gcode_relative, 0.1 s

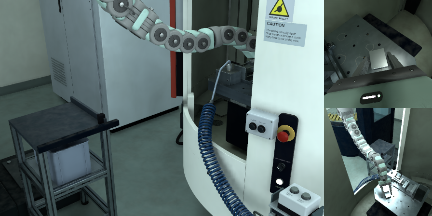R 854 -248 1004, 55 -34 -77, -53 -85 0, 62. Base. Camera -555 -1211 1644, 55 72 -42, 79 -61 -2

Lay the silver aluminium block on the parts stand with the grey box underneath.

G91 G1 X0.0 Y0.2 Z-0.6 A0.0 B0.0 C0.0 S21.6
